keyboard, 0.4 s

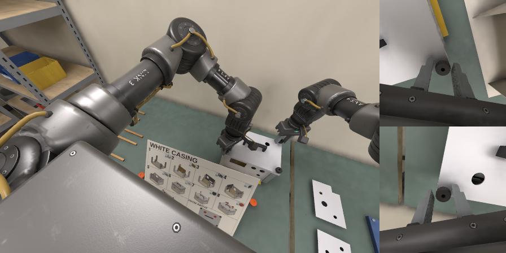R 437 576 375, 0 100 0, -100 0 -2, 32. L 167 576 323, 0 100 0, -84 0 -54, 32. Base. Camera 732, 0 78 63, 100 0 0

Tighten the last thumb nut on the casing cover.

R> q51 L> q51
